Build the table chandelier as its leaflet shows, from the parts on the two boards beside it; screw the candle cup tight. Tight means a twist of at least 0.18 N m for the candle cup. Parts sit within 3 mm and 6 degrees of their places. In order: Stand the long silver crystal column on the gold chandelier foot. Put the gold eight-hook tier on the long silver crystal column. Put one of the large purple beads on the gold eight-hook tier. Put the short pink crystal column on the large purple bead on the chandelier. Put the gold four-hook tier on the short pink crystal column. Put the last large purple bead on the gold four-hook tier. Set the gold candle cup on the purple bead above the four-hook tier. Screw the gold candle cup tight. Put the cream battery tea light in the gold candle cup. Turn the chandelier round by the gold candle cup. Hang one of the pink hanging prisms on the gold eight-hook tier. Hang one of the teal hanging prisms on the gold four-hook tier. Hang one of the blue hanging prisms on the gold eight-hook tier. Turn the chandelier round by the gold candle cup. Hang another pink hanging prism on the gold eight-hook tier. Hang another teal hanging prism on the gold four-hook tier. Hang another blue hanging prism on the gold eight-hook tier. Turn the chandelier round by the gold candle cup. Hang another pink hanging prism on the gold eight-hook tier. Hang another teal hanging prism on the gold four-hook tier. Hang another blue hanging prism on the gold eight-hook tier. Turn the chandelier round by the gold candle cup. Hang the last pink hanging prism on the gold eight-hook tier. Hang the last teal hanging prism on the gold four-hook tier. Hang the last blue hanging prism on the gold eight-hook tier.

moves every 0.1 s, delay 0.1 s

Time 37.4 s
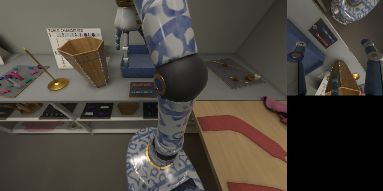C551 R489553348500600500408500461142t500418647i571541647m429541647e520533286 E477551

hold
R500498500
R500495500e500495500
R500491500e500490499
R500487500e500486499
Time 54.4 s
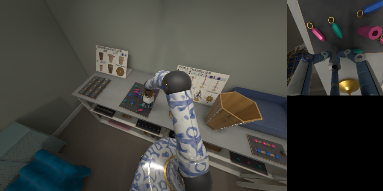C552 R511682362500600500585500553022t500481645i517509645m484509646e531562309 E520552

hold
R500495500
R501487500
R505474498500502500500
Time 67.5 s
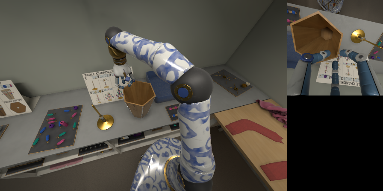C552 R475603349500600500400500508030t500477646i520511646m480512647e532546292 E520552

B504482481
B503491491
B503496495
B507496492
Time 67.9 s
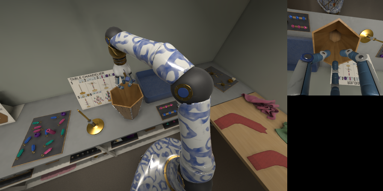C552 R475603349500600500400500508030t500477646i520511646m480512647e532546292 E520552

B512493485
B518488477
B523484470
B528481464
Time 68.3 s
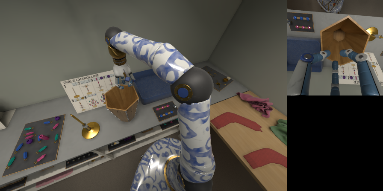C552 R475603349500600500400500508030t500477646i520511646m480512647e532546292 E520552

B532478458
B537474453
B539472450
B542470446
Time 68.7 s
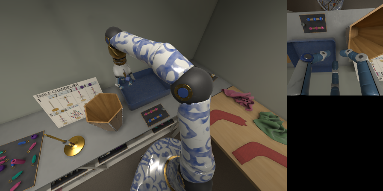C552 R475603349500600500400500508030t500477646i520511646m480512647e532546292 E520552

B543469443
B545467441
B545467442
B545468442
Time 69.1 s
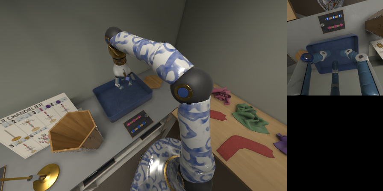C552 R475603349500600500400500508030t500477646i520511646m480512647e532546291 E520552

B544469443
B542470446
B539471449
B537474452
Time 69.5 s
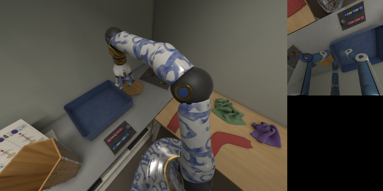C552 R475603349500600500400500508030t500477646i520511646m480512647e532546291 E520552

B534477457
B529480463
B524483469
B519487476
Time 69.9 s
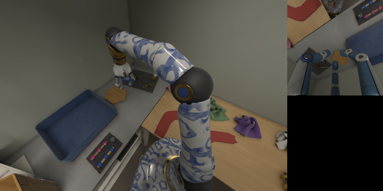C552 R475603349500600499400500508030t500477646i520511646m480512647e532546291 E520552

B514491483
B508495490
hold
hold
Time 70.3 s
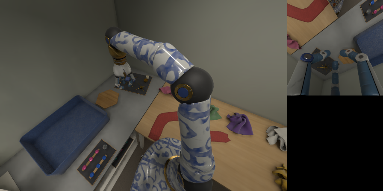C552 R475603349500600500400500508030t500477646i520511646m480512647e532546291 E520552

hold
hold
hold
B504500497
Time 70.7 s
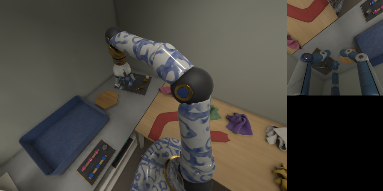C552 R475603349500600500400500508030t500477646i520511646m480512647e532546292 E520552

B513499491
B522498485
B530498480
B535498477
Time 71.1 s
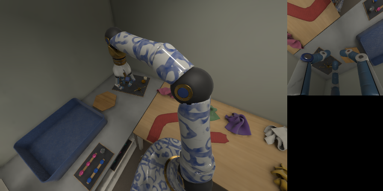C552 R475603349500600500400500508030t500477646i520511646m480512647e532546292 E520552

B536497476
B534497476
B529498480
B521499486
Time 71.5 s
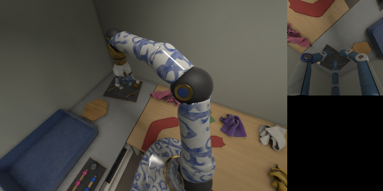C552 R475603349500600500400500508030t500477646i520511646m480512647e532546291 E520552

B511499493
B506500497
B511501498
B519502498
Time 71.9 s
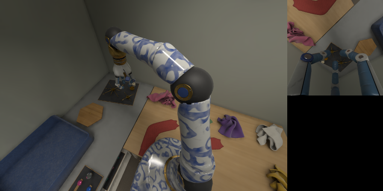C552 R475603349500600500400500508030t500477646i520511646m480512647e532546292 E520552

B527503497
B534503496
B538503495
B539504494
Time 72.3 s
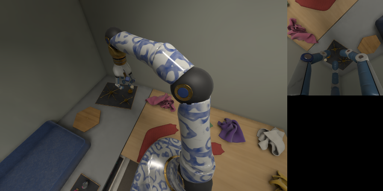C552 R475603349500600500400500508030t500477646i520511646m480512647e532546292 E520552

B539504495
B536503495
B531503496
B524502497
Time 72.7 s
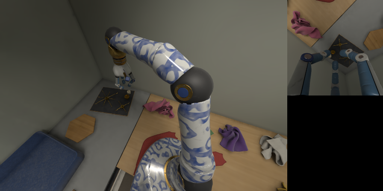C552 R475603349500600500400500508030t500477646i520511646m480512647e532546291 E520552

B515501498
hold
hold
hold
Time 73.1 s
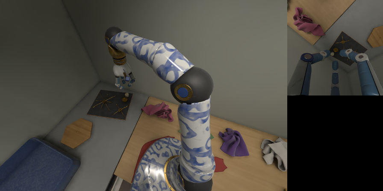C552 R475603349500600500400500508030t500477646i520511646m480512647e532546291 E520552

hold
hold
hold
R496505501500498500500
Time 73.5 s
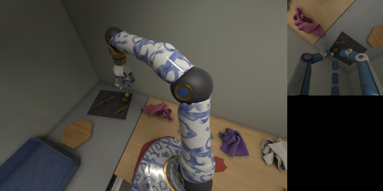C552 R475603349500600500400500508030t500477646i520511646m480512647e532546292 E520552

R490513502501496500500i499500500m501499500
R481525504502494501500i500500501m500499500
R472534506503491501500i500500501
R467542508504488501500i501500500
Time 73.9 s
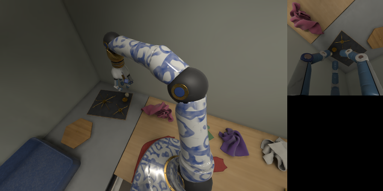C552 R470609350500600501400500503029t500477646i520511647m481511647e530548294 E520552

R463547509504487501500t500499500i499499499
R463548508504486502500t500501500i499500499
R462548509505486502500
R462549509505486502500
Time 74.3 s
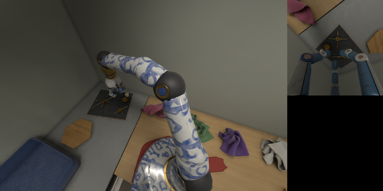C552 R455628354498600505401499484029t500477646i519511646m481511647e521558301 E520552

R462549509504487502500m501500500
R463548509504487502500t500502499i496498498m505498498
R463548509505486502500t500500501i500499500m501500500
R462548508505486502500t500502500i497498499m503498499
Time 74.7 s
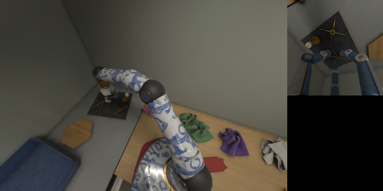C552 R439649358495599510406499465027t500479646i518511646m482510646e509573307 E520552

R464546508505487502500t500500501i501500501m499501501
R469540508505489502500
R475532506504491501500
R484520504503494501500
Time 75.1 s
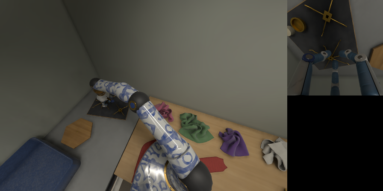C552 R424669361491599514415500447025t500479647i517510646m483510646e496592308 E520552

R491510502m499500500
R497503501
hold
hold
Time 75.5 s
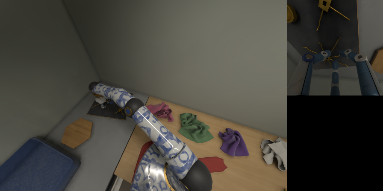C552 R419675362490598516418500443026t500479647i518510646m482510647e492600307 E520552

hold
hold
hold
R500504500500499500500
R500509501
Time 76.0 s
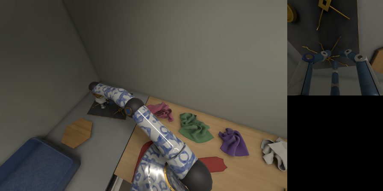C552 R419675362489598516418500443026t500479647i518510646m482510646e492600307 E520552

R500517501500498500500
R501524501500497501500
R501525501
R501523500
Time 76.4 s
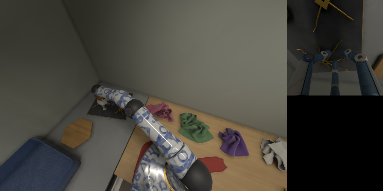C552 R419683363488598515420500440026t500479647i518510646m482510646e492603308 E520552

R500518500500500500500
R500513500
R500507500
R500504500
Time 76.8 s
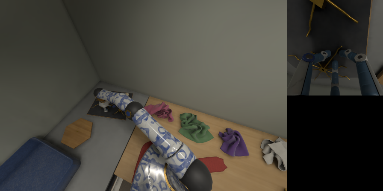C552 R419691363488598515420500440026t500479647i518510646m482510646e491609308 E520552

hold
hold
Rt500503500i498499500m502499500
Rt500505500i496498500m504498500
Rt500505500
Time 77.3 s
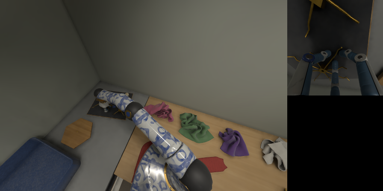C552 R419691363488598515420500440025t500480647i518510646m482510646e491609308 E520552

Rt500505500i496498500m504498500
Rt500505500i496498500m504497500
Rt500505500i496498500m504497500
Rt500505500i496498500m504497500
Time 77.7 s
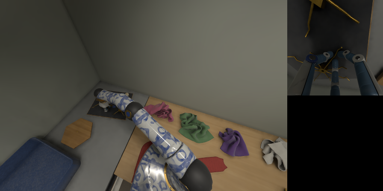C552 R419691363488598515420500440014t500486647i513508646m486508647e491609308 E520552

Rt500505500i496497500m505498500
Rt500500499i496497500m501500500
Rt500500499i495497500
Ri495496499
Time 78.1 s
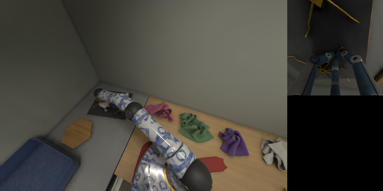C552 R419691363488598515420500440007t500489648i510506647m490506647e491609308 E520552

Rt500502499i498498499m502498499
Rt500510496i490493493m511493494
Rt500517491i481488485m520488486
Rt500522487i476485480m525485481
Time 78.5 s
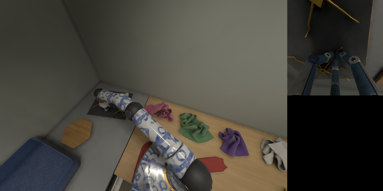C552 R419691363488598515420500440003t500489647i506504647m492505646e491609308 E520552

Rt500517488
R500498500t500515491i480489485m520490486
R500496499t500496502i500501502m498502503
R501493499i498500502m501501503
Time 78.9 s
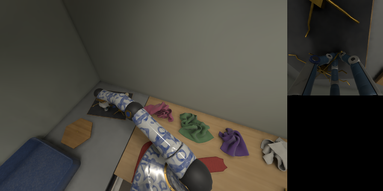C552 R419691363488598515420500440000t500493645i505502645m495502644e491609308 E520552

R502490499
R502488499t500506498i493497496m506497497
R502488499t500515493i483491488m517491488
R501492499t500522487i474486478m525486479
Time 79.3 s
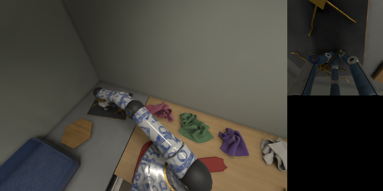C552 R419687362488598515420500440000t500490647i506503648m493503648e492605309 E520552

R500495500t500519489i476487481m523487482
hold
Ri476486480
Rt500518489i475486480m523489482
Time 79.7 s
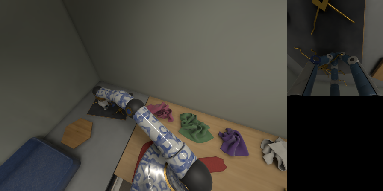C552 R420685362488598515420500440000t500494646i505503647m495501646e493603309 E520552

hold
Rt500519488i474485479m524488481
hold
Ri474485478m525488480
hold
Rt500518489i476486480m523489482
R501501499t500515491i479488484m520491486
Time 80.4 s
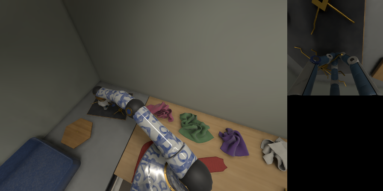C552 R420685362488598515420500440000t500494646i505503647m495501646e493604309 E520552

R501504499t500513492i481489486m517492488
R500507500t500511494i483490488m515493490
R500510500t500510494i484491489m514494491
R500511500t500510495i485491490m513494492
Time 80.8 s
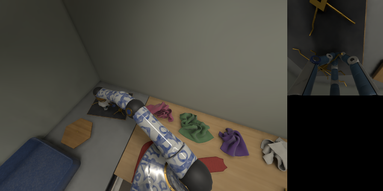C552 R420687362488598515420500440000t500493646i505503647m494502646e493604309 E520552

R500510500t500509495i486492491
R500508500m512495492
R500505500t500509495i487492491m512495493
Rt500505497i491495494m508497495
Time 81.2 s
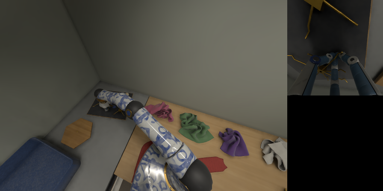C552 R420692362488598515420500440000t500493646i505503647m494502646e492607309 E520552

Rt500501499i498499497m502500498
R500500500500501500500t500492500i507504499m493505500
Rt500487501i512507500m488508501
hold
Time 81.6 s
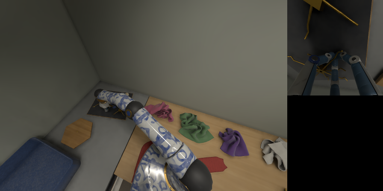C552 R420692362488598515419500441004t500489646i508505646m491504646e492608309 E520552

Rt500493500m493505501
Ri505503500
hold
Ri504502501
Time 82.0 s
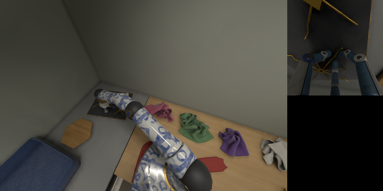C552 R420692362488598515419500441024t500479646i517510646m482510647e492608308 E520552

hold
hold
R500498501499503499500i501501500m501499499
R499496503499506499500t500503499i496498499m506497498
R499498502499504499500t500507497i491495496m509494495
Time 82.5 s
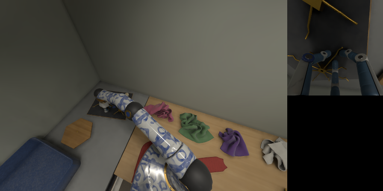C552 R420691362490598515417500443026t500479646i519511646m483510646e491609308 E520552

Rt500507497i491495496m509495496
Rt500502502i500500502m500500502
Ri501501503m498501503
Rt500500502i501500503m499501503
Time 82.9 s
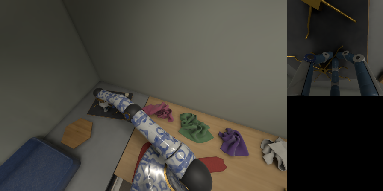C552 R419691363490599514416500445012t500485646i512507645m489506645e490612307 E520552

Rt500505500i497498501m502499501
Ri496497500m503498500
Rt500505500i496497500m504498500
Ri495497500m504498500
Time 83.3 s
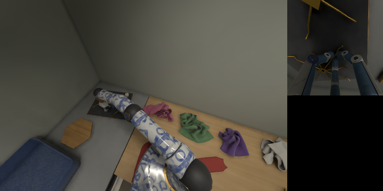C552 R419691363490598514416500445008t500488647i511506647m490506646e490612307 E520552

R501499499t500499500i495497500m499500500
R502499497t500502499i498499499m501499499
R503500495500498500500t500506497i495497496m505496497
R505499490500496500500t500510495i493495494m510494494
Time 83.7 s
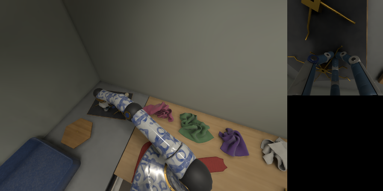C552 R420691362490598514417500445005t500488647i507505647m491506646e490610307 E520552

R508499485500495500500i493494495m509494495
R509499483500495500500t500509496
R510500482499494500500i494494496m506495496
R510500482499493500500t500508496e512481505
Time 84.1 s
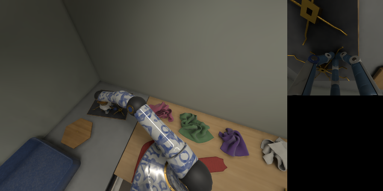C552 R423691356489598514421500439002t500490646i506505646m493505645e495600309 E520552

R510499482499494500500i494493496m506494496e513482504
R510499481499494500500
R510500481500494500500
R509500482500493500500
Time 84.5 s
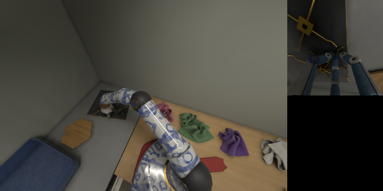C552 R427691348487598513427500431002t500490646i506504646m493504645e500591311 E520552

R509499483499493499500
R509499483499494499500
R508499483499494500500i495493496
R506500487500496500500
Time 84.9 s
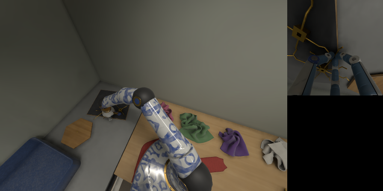C552 R431691340487598512434500425002t500490647i506504646m493504645e503584310 E520552

R504500493500498500500
R502500497
Ri496493496m505494497
hold
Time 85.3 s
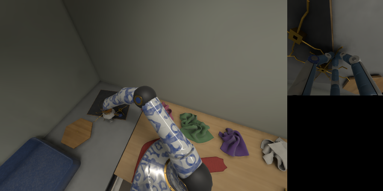C552 R433691337486598511437500423002t500489647i507504646m493504645e504581309 E520552

hold
Rt500505498i498497498m502497498
Rt500501500i499500500m500500499
Rt500499500i500501500m499501500
R500499500t500499500i501501500m498501500
R500496500t500498499i502501500m498501500
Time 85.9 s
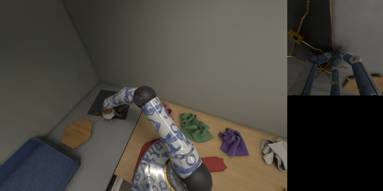C552 R433691337486598511437500423005t500488647i507505646m492505646e504582310 E520552

R500493500t500501500i500499500m500499500
R500487500t500496499i505502500m496502500
R498481501499502500500t500498500i504501500m497501500
R492480507498509499500t500492500i509505500m492504501
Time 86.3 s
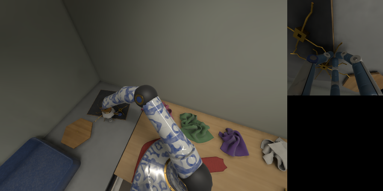C552 R433687337486598511436500423009t500486647i510506646m490506646e505580309 E520552

R486483514497516499500t500498500i503502500m496502501
R483490518496521499500t500493500i507504501m493504501
R481493520495523499500t500498500i503501501m497502501
R481495520496523499500t500493500i507504500m493504500
